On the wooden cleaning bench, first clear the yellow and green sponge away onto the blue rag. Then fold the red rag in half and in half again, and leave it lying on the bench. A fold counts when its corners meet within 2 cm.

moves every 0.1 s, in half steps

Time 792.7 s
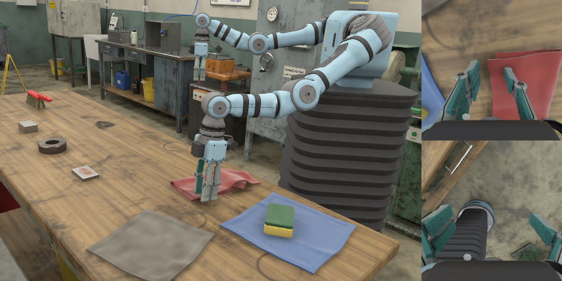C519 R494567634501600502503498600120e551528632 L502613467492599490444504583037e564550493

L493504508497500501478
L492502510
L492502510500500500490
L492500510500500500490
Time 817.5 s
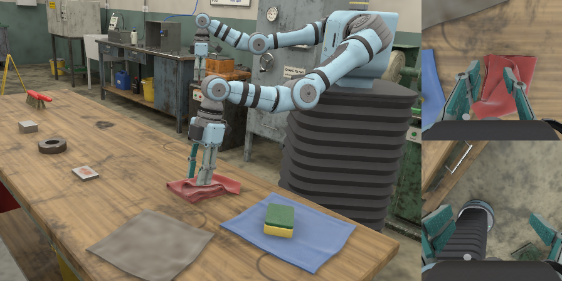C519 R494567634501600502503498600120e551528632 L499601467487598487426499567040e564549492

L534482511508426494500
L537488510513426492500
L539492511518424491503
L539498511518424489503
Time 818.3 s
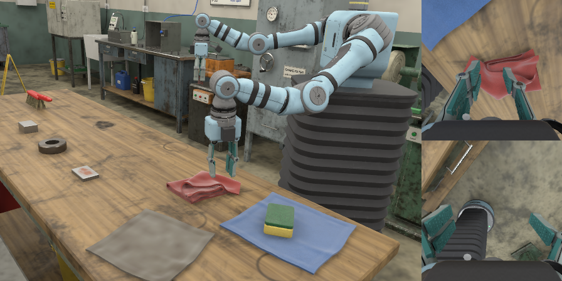C519 R494567634501600502503498600120e551528632 L515598473504599510408508461039e568550487

L536502512522428490500
L534502511522430490500
L533502509520434490500
L529500508518440489500
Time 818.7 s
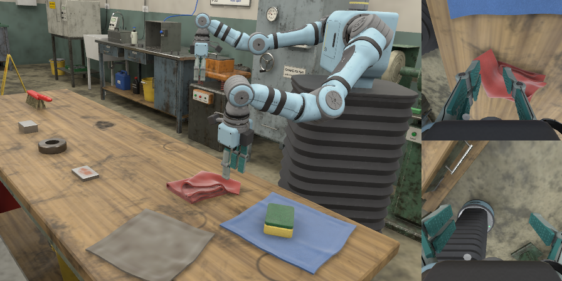C519 R495567634501600502503498600120e551528632 L522599476502597524435519426039e576552480

L523500508515450492500
L515500505510470495500
hold
hold
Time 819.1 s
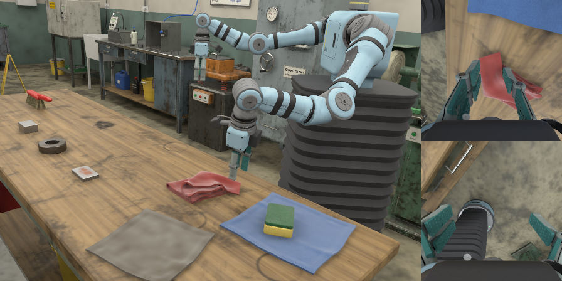C519 R495566634501600502503498600120e551528632 L525599477499595531455527415039e581553476

L500500500502500501500
hold
hold
L503522499504492499500
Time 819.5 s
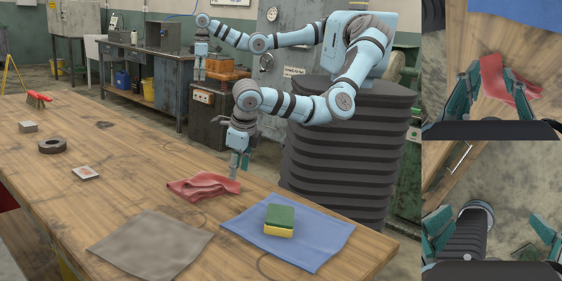C519 R495566634501600502503498600120e551528632 L525599477499595532456528415039e582552476

L504544499508486496500
L504550499509486497500
L504546501509486497500
L502536501507488498500
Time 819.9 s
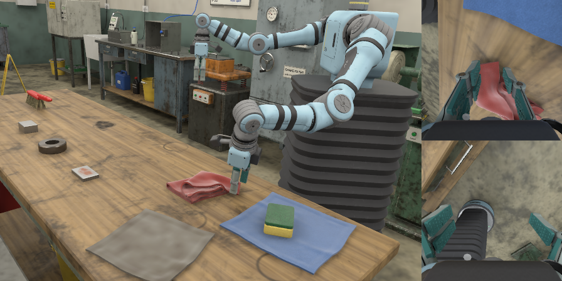C519 R494567633501600502503498600120e551528632 L526610477498592539466536413039e582554477

L501528503503490499489
L503518505500494500500
L505508510500498500481
L504506512
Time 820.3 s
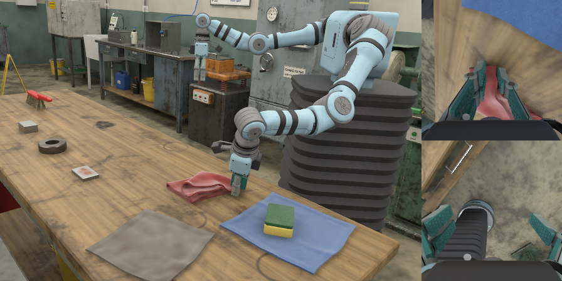C519 R495566634501600502503498600120e551528632 L526613478497592540470537412020e582555478

L503506511500500500490
L504506512
L504502512500500500497
L504502508
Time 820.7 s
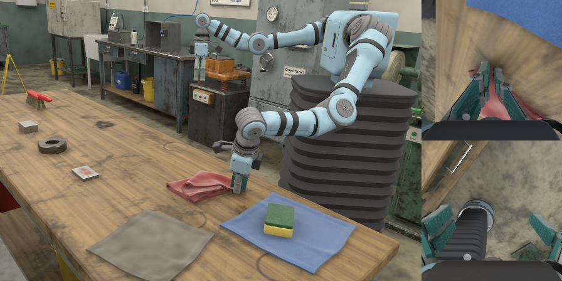C519 R495567634501600502503498600120e551528632 L527614481497592539470536412007e584557478

hold
hold
L502500501502500501495
hold
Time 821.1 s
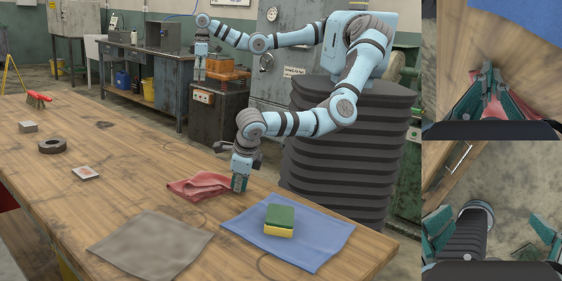C519 R495567634501600502503498600120e551528632 L527614481497592540470537412000e585557478

L500500500
hold
hold
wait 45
L500498500498502499500
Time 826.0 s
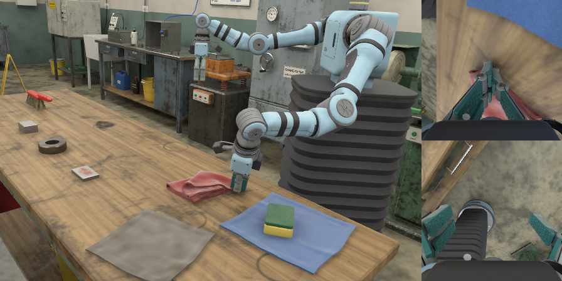C519 R495566634501600502503498600120e551528632 L527614481497592540469537412000e585557478

L494488498495504496500
L489476494492508491500
L486470491491510489500
L486468491489510490500
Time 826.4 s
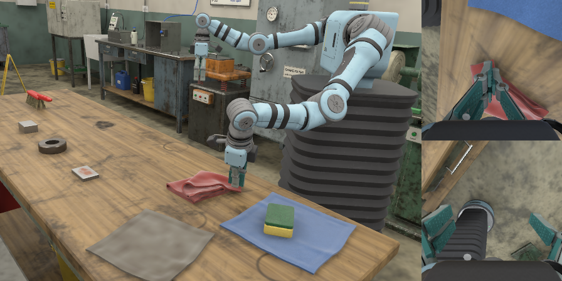C519 R495566634501600502503498600120e551528632 L525609479505594535466534412000e578554480

L491480495492506493500
hold
hold
hold
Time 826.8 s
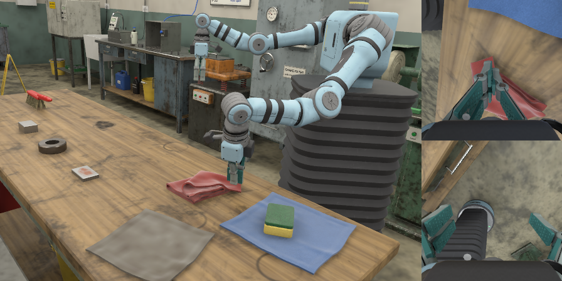C519 R494567634501600502503498600120e551528632 L524607479507594532465532412000e575553482

L505498504496492501538
L510496509489484501500
L511496512489482501500
L510496514491482501500
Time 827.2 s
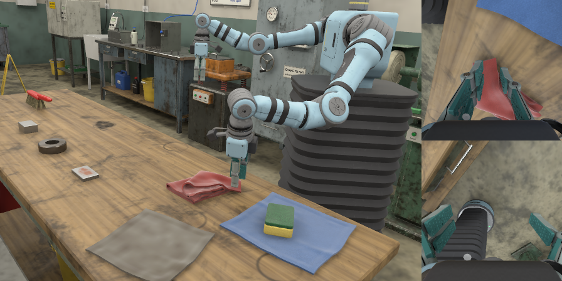C519 R494567634501600502503498600120e551528632 L525606481504596526474526407029e580556481

hold
L502500501498496499500
L500500500
hold
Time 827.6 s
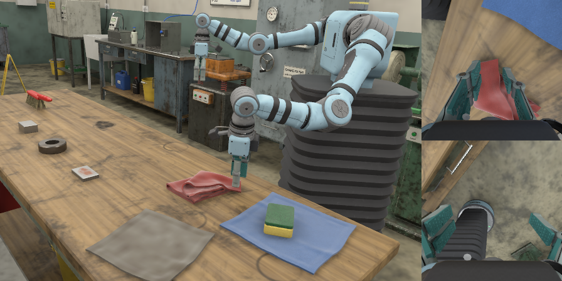C519 R495566634501600502503498600120e551528632 L526606482502597524479523405038e582558480

L502502501
L503518499
L501534498
L501534498497502501500
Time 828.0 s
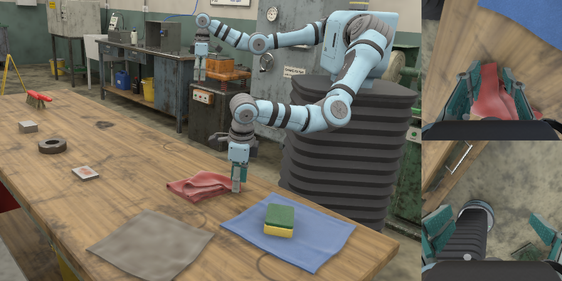C519 R495566634501600502503498600120e551528632 L526611481502597524478524405038e582558481

L500524500497500501490
L501514504497500501500
L503506509497500501481
L504506514500500500500
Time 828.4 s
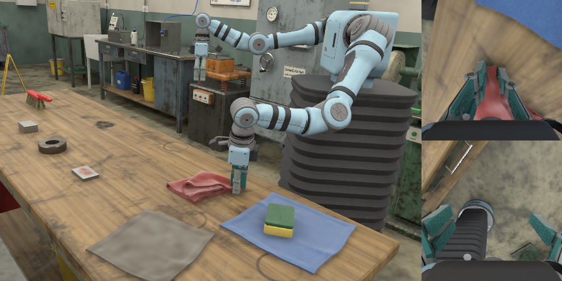C519 R495566634501600502503498600120e551528632 L527614482502598522478522405018e583560482

L502504513502500501490
L504502514
L504502512500500500497
L502502507
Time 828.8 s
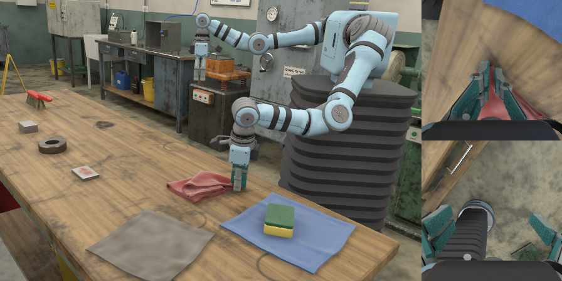C519 R495567634501600502503498600120e551528632 L527614485501597522478522405007e584561483

hold
hold
L500502500501500498495
hold
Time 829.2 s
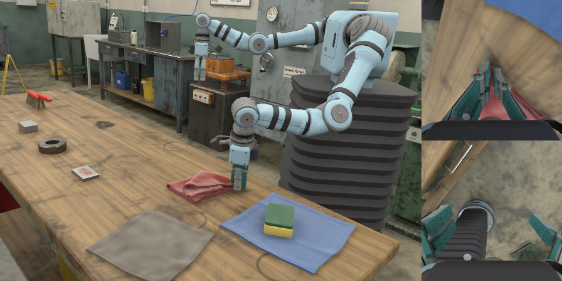C519 R495566634501600502503498600120e551528632 L527614485502597523478523405004e584561483

hold
hold
L497494497501502498500
L494478492499506496500
L491468489498510493500
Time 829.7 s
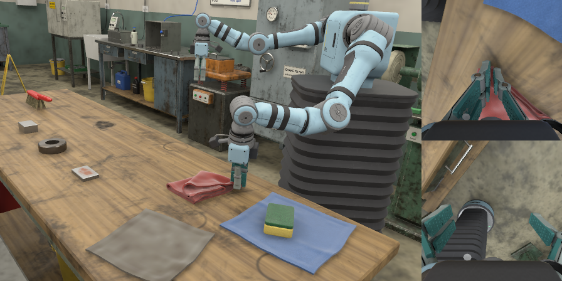C519 R495566634501600502503498600120e551528632 L527612484504597523476523406004e582560483

L489464488501512492500
L490472491501510492500
L495486496
L500496500
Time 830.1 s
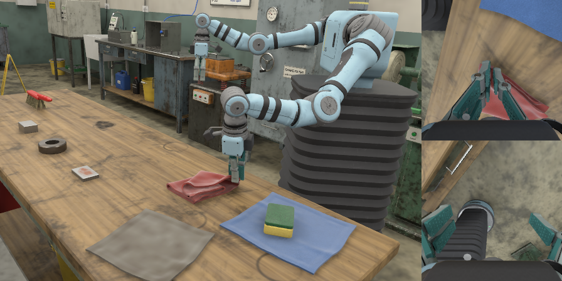C519 R494567634501600502503498600120e551528632 L525606482510597523472525407004e576556484

hold
hold
L490490484499510497500
L480482472494520494500
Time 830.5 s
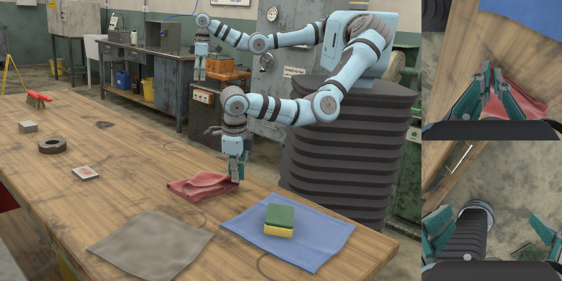C519 R495566634501600502503498600120e551528632 L525606482511597522471524408004e574555485

L470476471487526494500
L465474473482532496500
L465472480479534499500
L465474484478532503500
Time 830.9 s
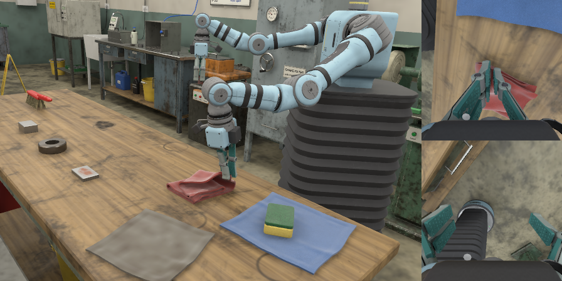C519 R494567634501600502503498600120e551528632 L519601476518598512453519414004e563545490

L464480488479530506500
L461488489480530510500
L461498489483530513500
L466508489487528515500
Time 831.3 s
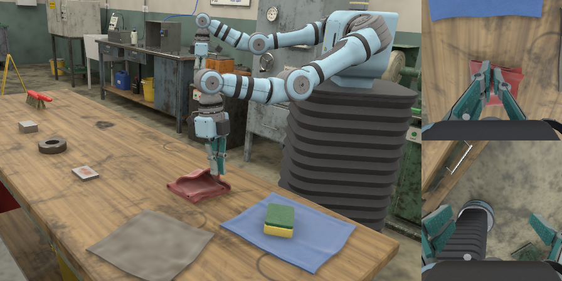C519 R495566634501600502503498600120e551528632 L511598473514599494434505425004e559543495

L472512491491524516500
L477512492493520515500
L487508496497512509500
hold
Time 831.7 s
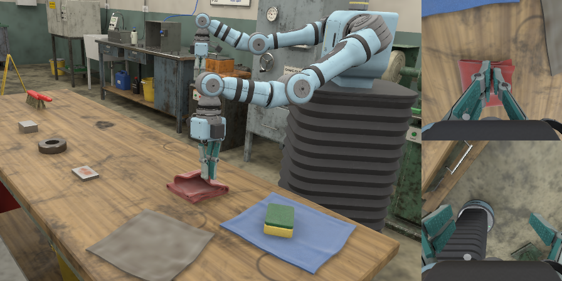C519 R494567634501600502503498600120e551528632 L505600471503599487423494437004e560546495

hold
hold
L493508496500504506500
L487518489501508511500
